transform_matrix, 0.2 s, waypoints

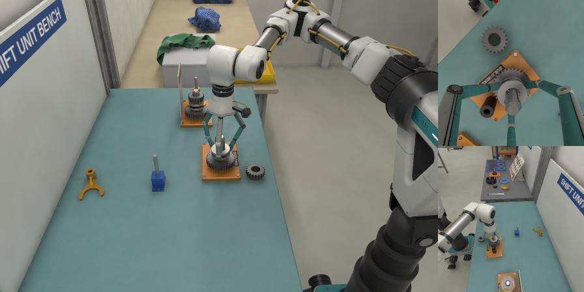R 491 -262 71, 1 0 -100, 94 33 1, 44, tips 0 -26 197, 25 16 199, -25 16 199. Base. Camera 525 552 723, -3 -79 -62, -100 3 0
matrix: -0.328 0.945 0.010 0.491 0.945 0.328 -0.001 -0.262 -0.004 0.009 -1.000 0.071; gripper: 0.044; thumb: 0.000 -0.026 0.197; index: 0.025 0.016 0.199; middle: -0.025 0.016 0.199
base: 0.000 0.000 0.000

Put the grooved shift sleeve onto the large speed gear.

matrix: -0.329 0.944 0.001 0.489 0.944 0.329 -0.001 -0.262 -0.002 0.001 -1.000 0.068; gripper: 0.030; thumb: 0.000 -0.001 0.189; index: -0.013 -0.005 0.183; middle: 0.013 -0.006 0.183
